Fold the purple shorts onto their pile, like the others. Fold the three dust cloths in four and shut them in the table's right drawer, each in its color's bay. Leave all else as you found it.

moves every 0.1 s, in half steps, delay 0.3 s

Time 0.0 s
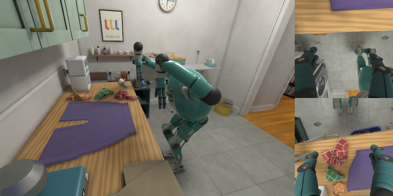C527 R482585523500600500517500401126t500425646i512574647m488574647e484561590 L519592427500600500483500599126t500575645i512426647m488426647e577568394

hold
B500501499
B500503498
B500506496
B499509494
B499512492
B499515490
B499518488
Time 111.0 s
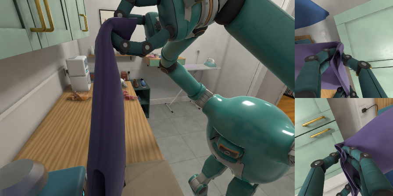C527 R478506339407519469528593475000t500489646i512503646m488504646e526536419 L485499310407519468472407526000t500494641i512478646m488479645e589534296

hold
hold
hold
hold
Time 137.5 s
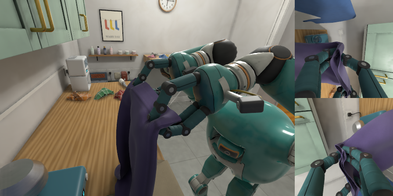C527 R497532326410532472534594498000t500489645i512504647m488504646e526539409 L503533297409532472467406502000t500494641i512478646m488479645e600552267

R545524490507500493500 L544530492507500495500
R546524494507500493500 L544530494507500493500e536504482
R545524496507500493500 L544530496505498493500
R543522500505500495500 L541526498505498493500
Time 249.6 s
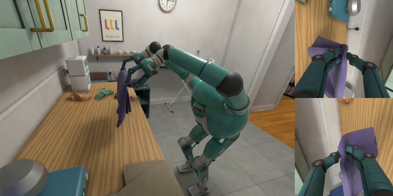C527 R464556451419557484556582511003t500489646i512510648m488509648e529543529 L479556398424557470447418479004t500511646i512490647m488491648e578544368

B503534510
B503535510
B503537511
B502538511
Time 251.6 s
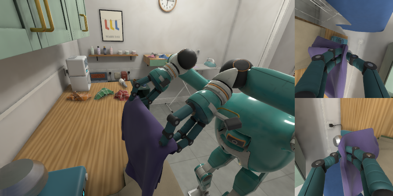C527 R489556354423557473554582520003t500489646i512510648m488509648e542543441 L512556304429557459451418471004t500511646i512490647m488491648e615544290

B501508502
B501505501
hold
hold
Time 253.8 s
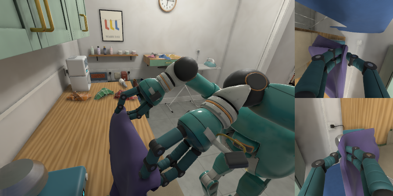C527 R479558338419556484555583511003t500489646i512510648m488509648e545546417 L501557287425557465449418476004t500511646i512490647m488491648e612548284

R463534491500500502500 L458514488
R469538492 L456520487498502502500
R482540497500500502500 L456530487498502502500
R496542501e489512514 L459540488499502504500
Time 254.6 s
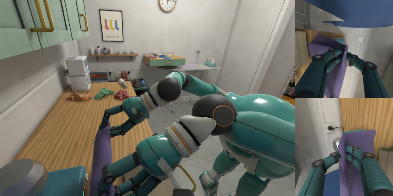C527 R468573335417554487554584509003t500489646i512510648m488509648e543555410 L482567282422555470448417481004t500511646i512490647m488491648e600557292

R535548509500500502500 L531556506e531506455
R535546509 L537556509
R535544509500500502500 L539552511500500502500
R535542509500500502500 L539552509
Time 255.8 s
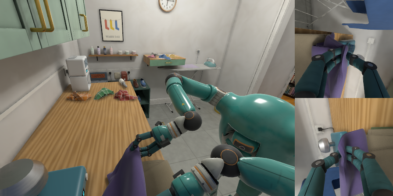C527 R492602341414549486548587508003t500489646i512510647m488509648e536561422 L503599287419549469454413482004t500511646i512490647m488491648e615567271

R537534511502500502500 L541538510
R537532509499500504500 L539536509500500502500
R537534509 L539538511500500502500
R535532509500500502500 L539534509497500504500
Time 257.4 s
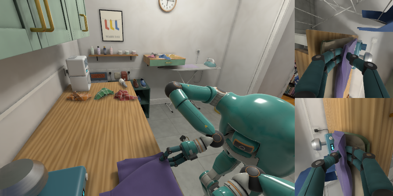C527 R521625349410541486541591506003t500489646i512510647m488509648e536570414 L535624296415541467462409486004t500512646i512490647m488491648e630578260

hold
hold
hold
R500494500501500492500 L500500500504500491500
R500488500503500484500 L500496500507500483500
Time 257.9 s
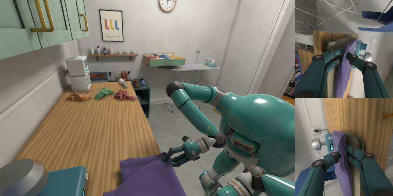C527 R524626349410541486540591506003t500489646i512510647m488509648e537569411 L537625296415540467462409486004t500512646i512490647m488491648e631579259

R500486500504500480500 L498490500506500481500
R500486500504500480500 L500488500505500483500
R500490500500500488500 L500492500504500489500
hold
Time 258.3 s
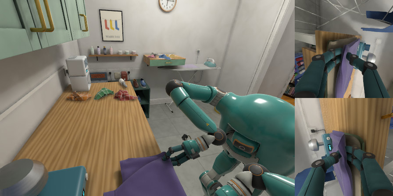C527 R523625349413548487547588508003t500489646i512510647m488509648e537567414 L538625296418548469455413483004t500511646i512490647m488491648e632577259

hold
hold
R502498500500500498500t500527484i500478489m500476487 L500496500500500498500t500474485i500520490m500523488
R502496500t500512492i500491494m500491493 L502494500t500488493i500507495m500509494
R502494500501500496500t500493498i500508498m500509497 L502494500503500496500t500507499i500492499m500491498e501484504
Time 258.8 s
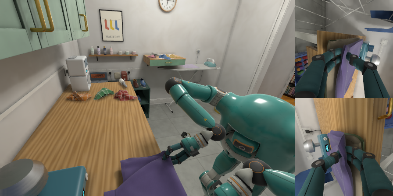C527 R523623349417554487554584508003t500489646i512510647m488509648e536566417 L538624296422555470449416481004t500511646i512490647m488491648e632574260

R504494501501500492500t500484500i500515499m500516499 L506494503503500493500t500516500i500486500m500484499e504486501
R509494504501500492500t500482501i500516500m500517500 L511494504503500493500t500517500i500485500m500483499e506488501
R517496505501500492500m500514500 L518498503503500493500t500512501
R527496507501500492500t500496500i500504500m500505500 L525496507503500493500t500503500i500496500m500496500
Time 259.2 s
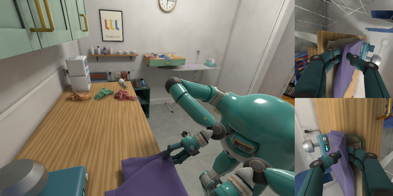C527 R524623349419557488556582509010t500486644i512514646m488513646e536565417 L538623296423557471447418480011t500514645i512485646m488487647e632572260

R533496508501500492500m500499500 L533494508501500492500
R535498509502500490500t500502500 L535498509502500490500i500501500
R533498508502500490500 L533498508504500491500i500501500
R529494508502500490500t500501500 L527494509504500491500
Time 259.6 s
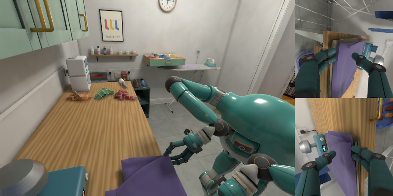C527 R529621351422562488561579510039t500472645i512527646m488528647e536564418 L543622298427562472442422478038t500528645i512473646m488473646e634570260

R523492506502500490500 L521490506503500493500
R517484505501500492500 L518482503503500493500
R513476505501500494500 L516476503503500493500
R510472502501500494500 L511474504
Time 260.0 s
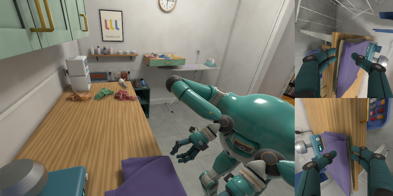C527 R536621352427567489566574511036t500473645i512527646m488526647e537563418 L549621300431568474437426476037t500527645i512474646m488474647e637568259

R508476501 L507476503501500496500
R504480501501502496500 L504480501501500496500
R502486502 L500486500e504486503
R500492500 L500492500500500498500
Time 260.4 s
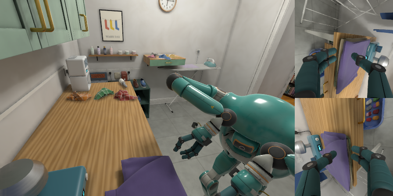C527 R539615353430571489570571511036t500473645i512527646m488526647e538560420 L553616301434571475434430475037t500527645i512474646m488474647e641565260

hold
hold
hold
R502498500498502498500t500496500i500503500m500504500e506486503 L496498501500504498500t500504500i500496500m500496500
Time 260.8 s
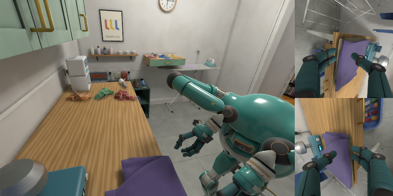C527 R539613353431572490571570511036t500473645i512527646m488526647e538558420 L553614300435572475432431474037t500527645i512474646m488474647e641563260

R506496501497506493500e510478502 L491494502499508496500
R508494501498508491500 L491492504498510491500t500503500m500497500
R508492501498510491500e508484500 L489492506498512491500
R506492499498512489500e509484498 L486494508498514489500
R508490500496514489500e504492499 L485492505498516487500
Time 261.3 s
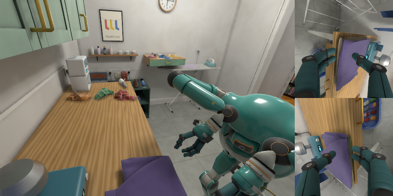C527 R540613353433574491573568508042t500470645i512529646m488529647e539555420 L552613301436574477430432478043t500531645i512471646m488471647e640562260

R510490500496514487500 L484488507498518487500
R510490500496514487500 L482488509496520487500
R510488500494516487500 L480488508497520485500
R512488500495518485500 L480488508497520485500
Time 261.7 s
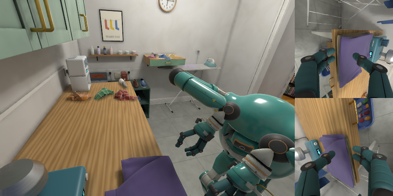C527 R542611354437578495578563501043t500469645i512529646m488530647e540553420 L549612302440578482423438485044t500531645i512470646m488470647e639561261

R512488500495518485500 L480486510497522485500
R514486501495518485500 L480486510497524483500
R514486501495520483500 L478486510497524481500
R512486500495520483500 L478486510495524483500
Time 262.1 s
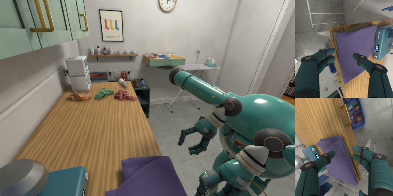C527 R544609354446584499584554489043t500469645i512529646m488530647e541553420 L545609304447584489416446499044t500531645i512470646m488470647e634560263

R512488500493520482500 L475486512495524483500e463488524
R514486501493520482500 L475486512497524483500
R514486501495520483500 L477486512497526483500
R514488501495520483500 L477488512496526481500
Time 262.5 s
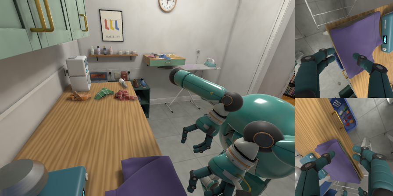C527 R548606354457590503587542474043t500469645i512529646m488530647e541553420 L541606307457590495411458517044t500531645i512470646m488470647e627559267

R514486501495520483500 L477486512495524483500
R512486502495520483500 L479486512497522483500
R512488502495518483500 L480488510497522483500
R514490501495518485500 L480490510497522485500
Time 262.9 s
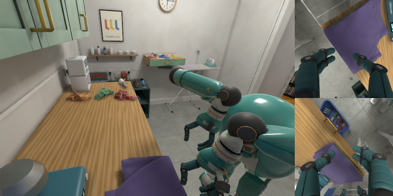C527 R551603354470595504586529459043t500469645i512529646m488530647e540552421 L536603310470595500411472535044t500531645i512470646m488470647e618557273

R512490500495516485500 L480490510497520485500
R510490500494514487500 L482490509496518487500
R510490500496514487500 L482490509496518487500
R510490500496514487500 L484490509496516489500
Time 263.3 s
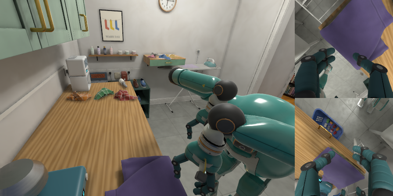C527 R555600354484599504582515444043t500469645i512529646m488530647e540553422 L531600312484599502416485553044t500531645i512470646m488470647e607557283

R508492501496512489500 L484492507498514489500
R508494501498512491500 L487494506498514489500
R506494501498510491500 L489494506498512491500
R506496501497506493500e500496508 L491494504497508495500
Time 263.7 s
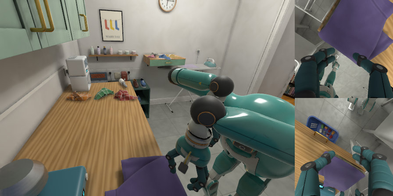C527 R557598354493600502577507437043t500469645i512529646m488530647e539553423 L528598314493600501422493562044t500531645i512470646m488470647e601557290

R502498500498504498500 L495498503498504498500
hold
R500500500 L500500498
hold
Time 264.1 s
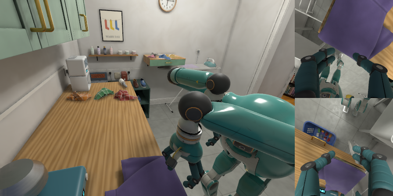C527 R558597355499600500572500431043t500469645i512529646m488530647e539553425 L526597315499600500428499569044t500531645i512470646m488470647e596557297

hold
hold
B500499500
B501497498
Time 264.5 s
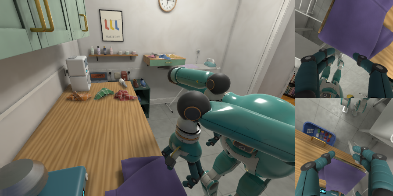C527 R559597355499600500572500430043t500469645i512529646m488530647e539553425 L526597315500600500428500569044t500531645i512470646m488470647e596557298

B502495497
B503492495
B505489493
B506487491
B507484490
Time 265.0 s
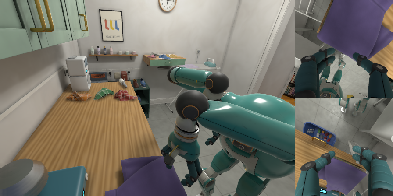C527 R558597356499600500572500430043t500469645i512529646m488530647e539553427 L525597317499600500428499570044t500531645i512470646m488470647e595557299

B507481489
B508479487
B509477486
B511475484
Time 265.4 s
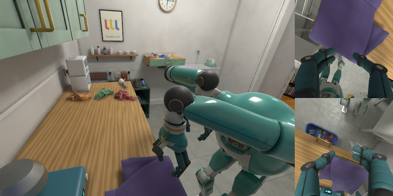C527 R552597362499600500570501428043t500469645i512529646m488530647e535553434 L518597324500600500430499572044t500531645i512470646m488470647e588557304

B511473483
B512471482
B513469481
B513467479
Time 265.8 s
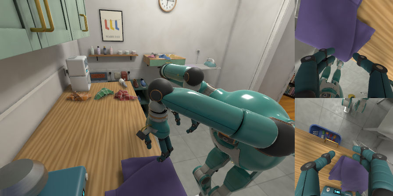C527 R543597374499600500567500425043t500469645i512529646m488530647e528553446 L507597338499600500433499574044t500531645i512470646m488470647e576557315

B513465478
B514464478
B515463478
B515463477
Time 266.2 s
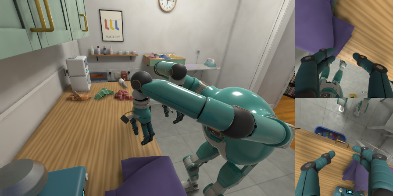C527 R531597391499600500562500422043t500469645i512529646m488530647e521553464 L493597357500600500438500578044t500531645i512470646m488470647e560557330

B515462476
B515461475
B516460475
B516460476
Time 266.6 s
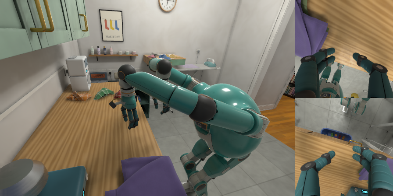C527 R518597412499600500556500417043t500469645i512529646m488530647e513553485 L478597380500600500443500582044t500531645i512470646m488470647e543557349

B516461476
B515461475
B515461475
B515461476
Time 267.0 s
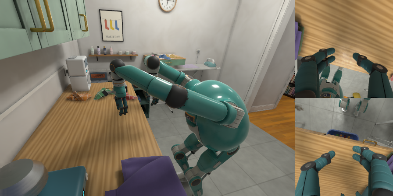C527 R506597435499600500550500413043t500469645i512529646m488530647e507553509 L463597407500600500450500587044t500531645i512470646m488470647e526557370

B515462477
B515463477
B514465478
B514466479
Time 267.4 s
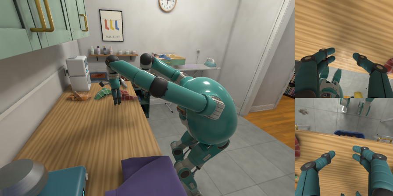C527 R496597459499600500543500410043t500469645i512529646m488530647e502553532 L451597434500600500457500590044t500531645i512470646m488470647e511557393

B513467480
B512469481
B512471482
B511473483
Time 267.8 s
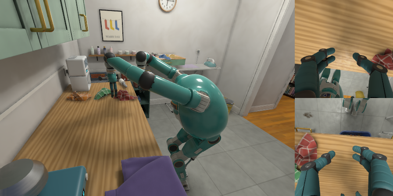C527 R488597482499600500537500407043t500469645i512529646m488530647e500553554 L442597460500600500463500593044t500531645i512470646m488470647e499557414

B510475484
B509477485
B509479487
B508481489
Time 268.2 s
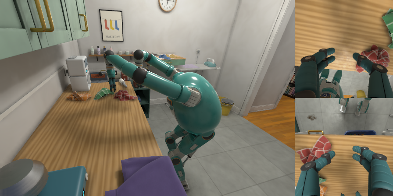C527 R482597503499600500531500405043t500469645i512529646m488530647e498553576 L435597484500600500469500595044t500531645i512470646m488470647e488557437

B507484490
B505487491
B504490493
B503492495
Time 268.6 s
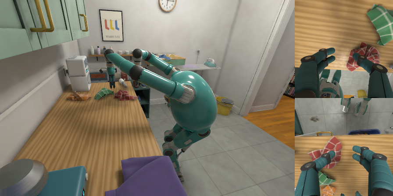C527 R480597515499600500528500404043t500469645i512529646m488530647e498553586 L432597497500600500472500596044t500531645i512470646m488470647e484557447

B502495497
hold
hold
hold
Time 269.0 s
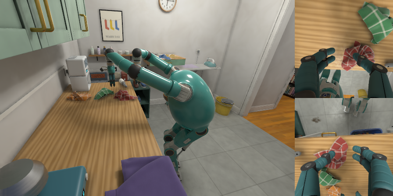C527 R479597522499600500526500403043t500469645i512529646m488530647e499553593 L430597505500600500474500597044t500531645i512470646m488470647e481557454

hold
L500500502
hold
hold
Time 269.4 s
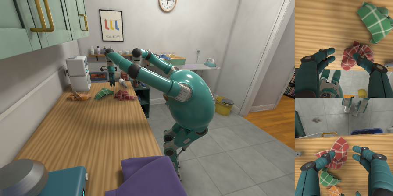C527 R479597522499600500525500403043t500469645i512529646m488530647e499553593 L430597506500600500474500597044t500531645i512470646m488470647e481557454

R500500500500498500500 L499504504
R500500502500494500500 L499506508
R498502502500492500500 L498510512
R498502502500490500500 L497512514
